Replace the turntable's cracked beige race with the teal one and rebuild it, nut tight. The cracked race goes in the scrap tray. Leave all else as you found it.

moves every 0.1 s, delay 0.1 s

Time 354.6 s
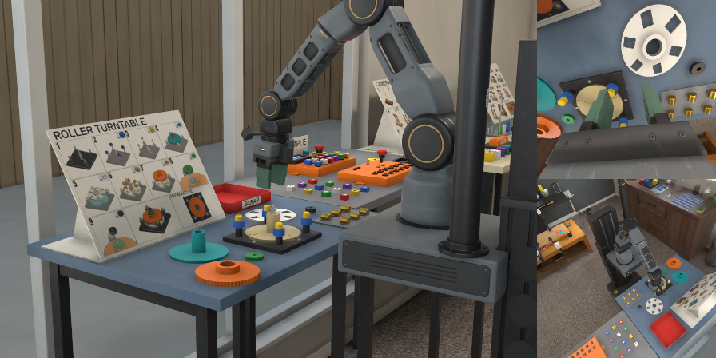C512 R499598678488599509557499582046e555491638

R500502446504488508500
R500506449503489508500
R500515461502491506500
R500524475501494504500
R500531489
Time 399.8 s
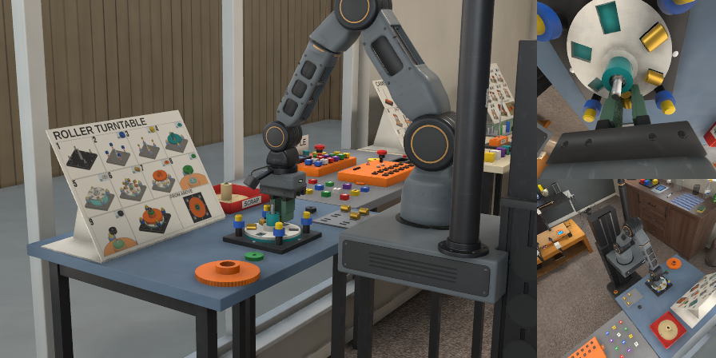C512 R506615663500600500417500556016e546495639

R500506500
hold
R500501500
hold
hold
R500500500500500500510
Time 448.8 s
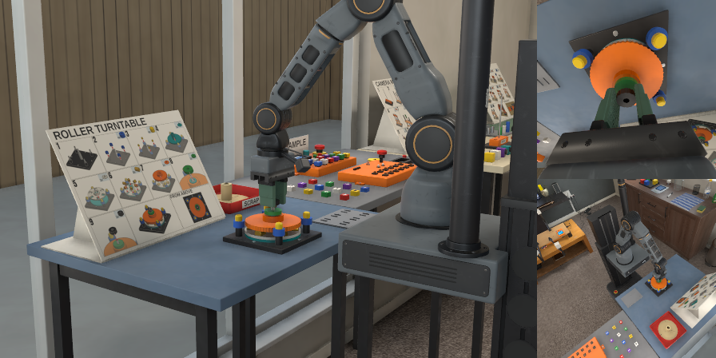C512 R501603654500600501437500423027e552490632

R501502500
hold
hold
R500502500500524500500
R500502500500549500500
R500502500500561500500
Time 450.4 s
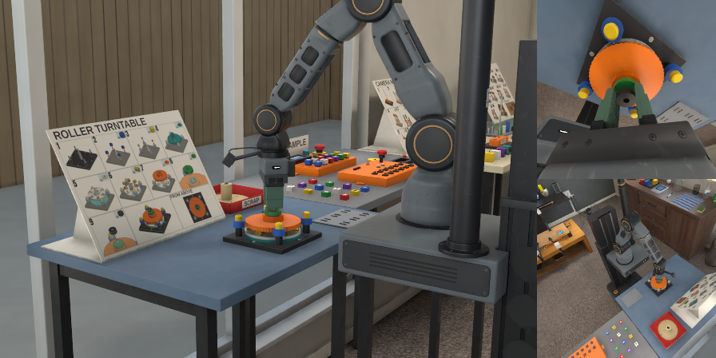C512 R501603654500600500509500600026e552490632

R499502500500562500500
R499502501501561500500
R499502501501561499500
R499502501500562499500
R499502501500562500500
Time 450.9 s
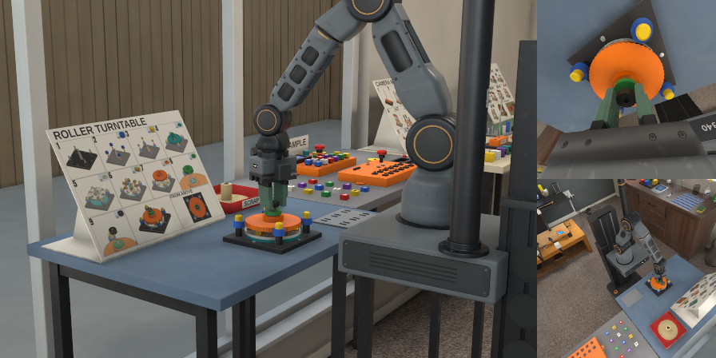C512 R501603654500600500593501536026e551490632

R499502501501562500500
R499502501501562499500
R500502501500561499500
R500502501500561500500
R500502501500562500500
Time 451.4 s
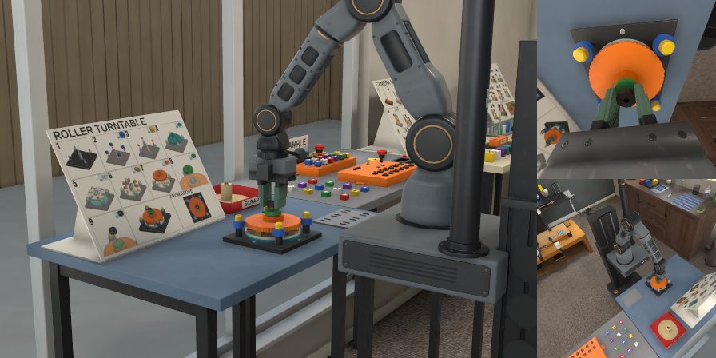C512 R500604654499600500574500433026e552490632

R500502501500562499500
R500502501500562499500
R500502501500558499510
R500502500500537499500
R500502500500515500500
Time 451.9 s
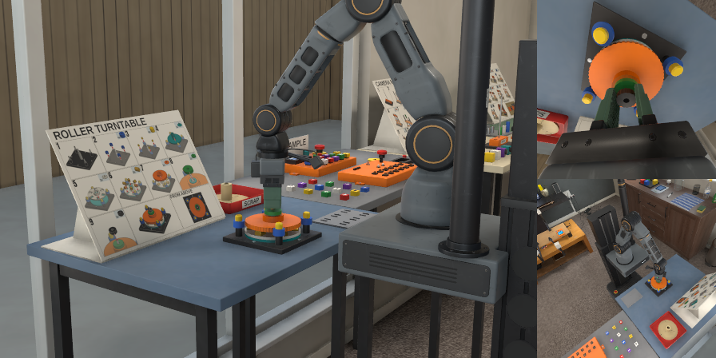C512 R500604654500600500486500401026e551490632

R500502500500503500500
hold
hold
hold
hold
R500500500500476500500
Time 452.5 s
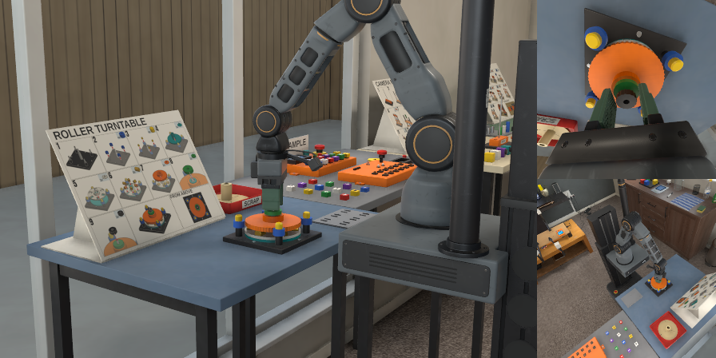C512 R500604654500600500484500401036e551491632

R500500500500451500500
R500500500500440500500
R500500500500440500500
R500500500500440500500
R500500500499439500500
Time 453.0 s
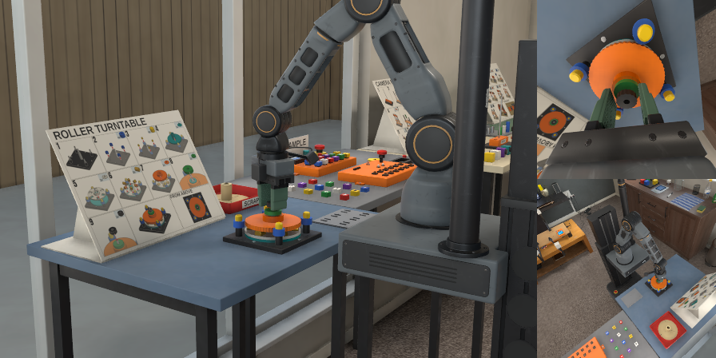C512 R500604654500600501574500433036e551491632

R500500500499439500500
R500500501499440500500
R500500500500440500500
R500500500500440500500
R500500500500440500500
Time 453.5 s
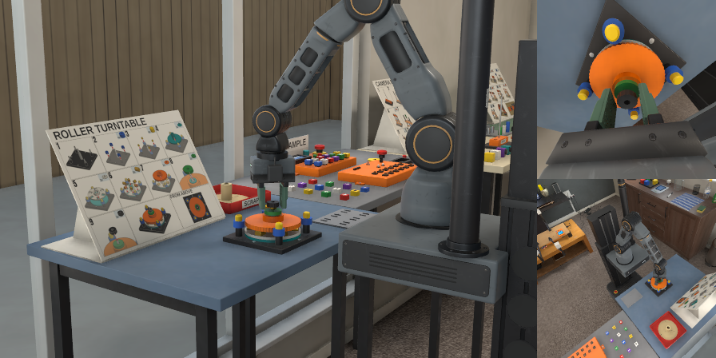C512 R500604654500600500594500535036e551491632

R500499500499439500500
R500499500499439500500
R500500500500440500500
R500500500500440500500
R501500500499440500500
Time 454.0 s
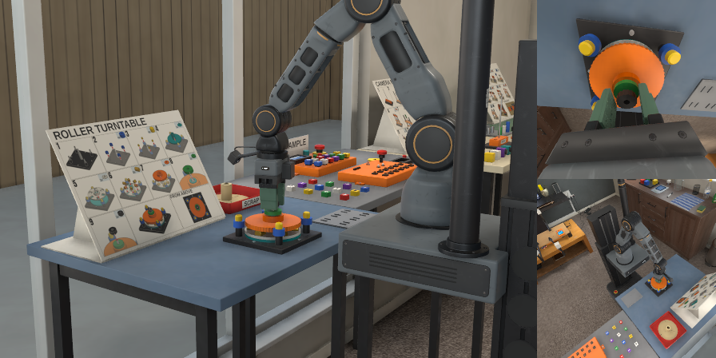C512 R500604654500600500511500599036e551491632

R500500500499440500500
R500500500500440500500
R500500500500439500500
R500500500499439500500
R500500501499440500500
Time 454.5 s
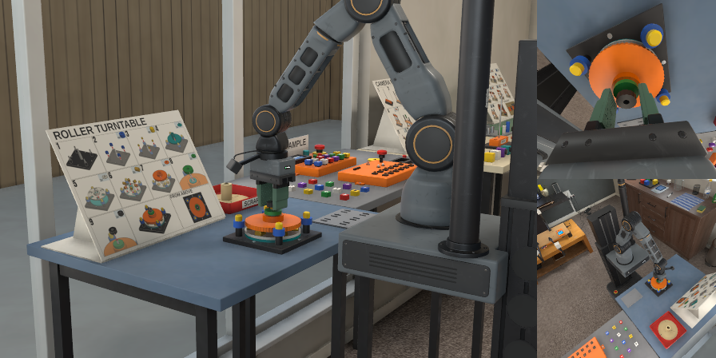C512 R500604654500600500417501555036e551491632

R500500500500440501500
R500500500500440501500
R500500500500439500500
R500500500500440500500
R500499500499443500463
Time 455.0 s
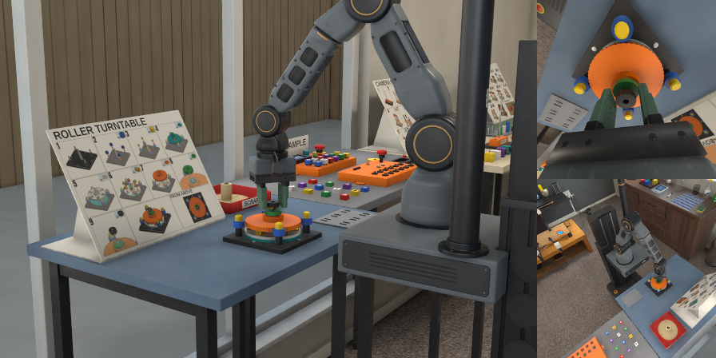C512 R500604654500600500413500451036e551491632

R500499500499461500500
R500500501500485500500
R501501500500518500500
R500500500500546500500
R500500500501559500500
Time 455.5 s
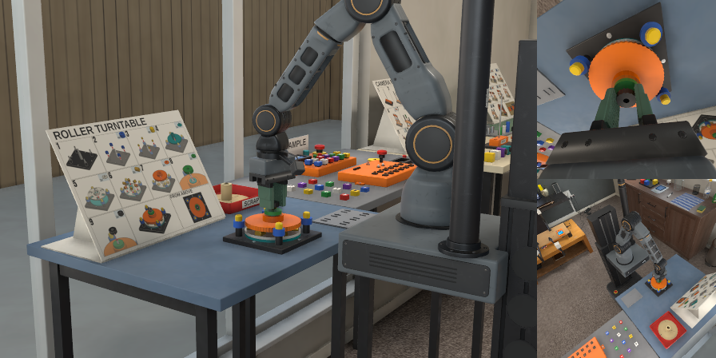C512 R500604655500600500415500448026e551491632

R500500499501561500500
R500500499500561500500
R500500499500561500500
R500500499500561499500
R499500499500561499500
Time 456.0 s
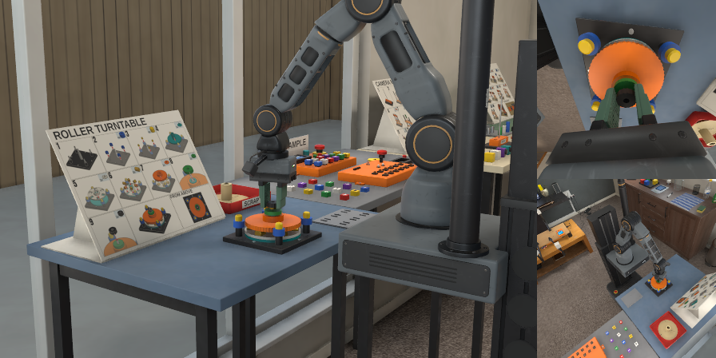C512 R501604655500600500415500553026e551490632

R499500500500561499500
R499500500500561500500
R499500500500561500500
R499500500500561500500
R499500500500561500500
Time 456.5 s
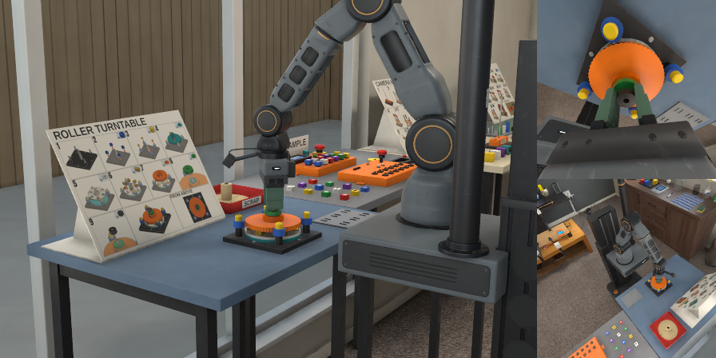C512 R501604654500600500510500600026e551490632

R498500500500561500500
R498500500500561500500
R499500501500561500500
R499501501500561500500
R499501501501561500500
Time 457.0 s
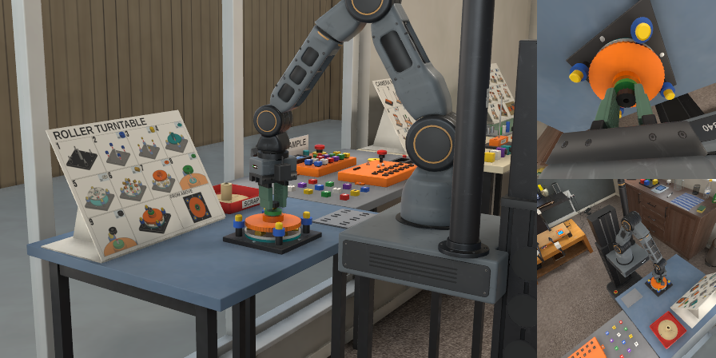C512 R501604654500600500593500536026e551490632

R499501501501561500500
R499501501500561500500
R500501501500561499500
R500501501501561499500
R500501501501561499500
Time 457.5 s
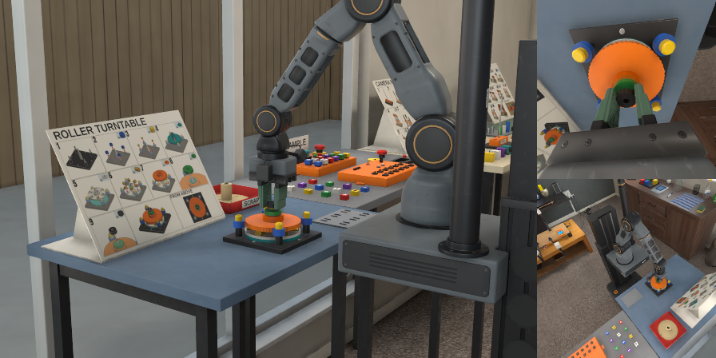C512 R500604654499600500574500432026e551491632

R500501501500561499500
R500501501500561500500
R501501501500557500510
R501500501500536499500
R501500500500514499500
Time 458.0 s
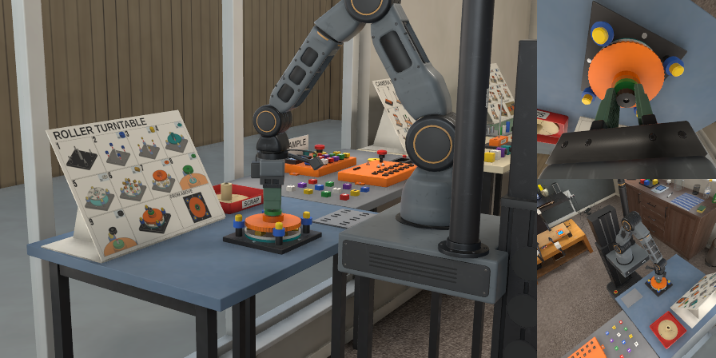C512 R500604654500600500486500401030e551491632

R500500500
hold
hold
hold
R500500500500475500500
R500500500500451500500
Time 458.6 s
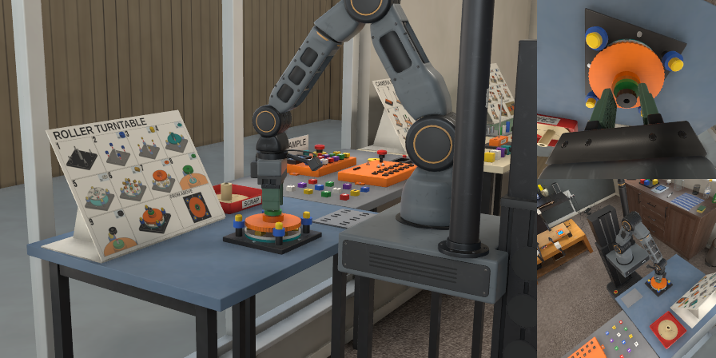C512 R500604654500600500496500400036e551491632

R500500500500441501500
R500500500499440501500
R500500500499439500500
R500500500500439500500
R500500500500440500500
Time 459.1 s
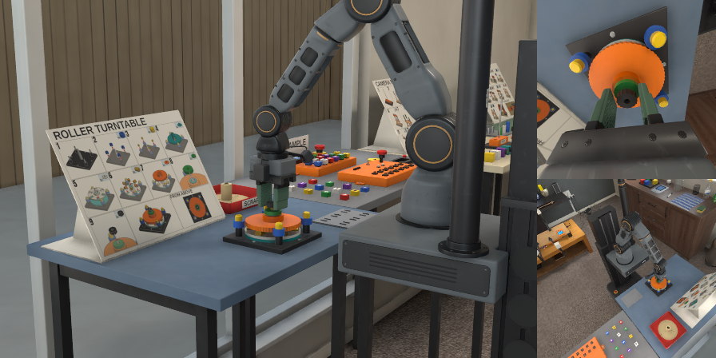C512 R500604654500600500587500451036e551491632

R500500500500440500500
R500500500500440500500
R500500500499440500500
R500500500499440500500
R500500501500440500500
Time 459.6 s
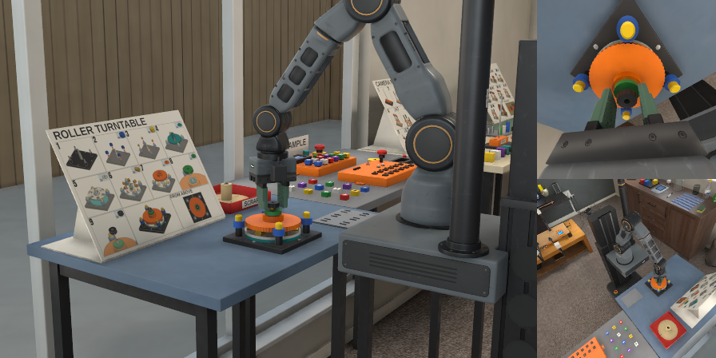C512 R500604654500600500584500555036e551491632

R500500500500439500500
R500500500500439500500
R500500500499440500500
R501500500499440500500
R500500500500440500500
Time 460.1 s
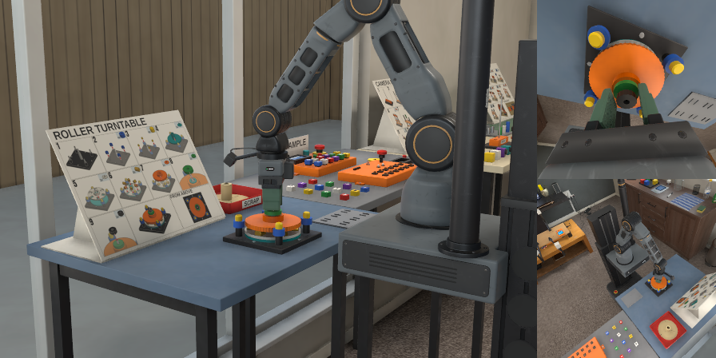C512 R501604654500600499489501599036e551491632

R500500500500439500500
R500500500500439500500
R500500500499440500500
R500500500499440500500
R500500500500440500500
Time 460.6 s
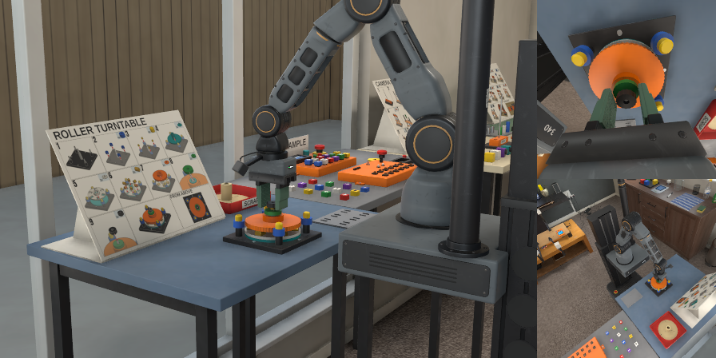C512 R500604654501600500407501536036e551491632

R500500500500440501500
R500500500499439501500
R500500501499439500500
R500500500500443500464
R500500500500461500500
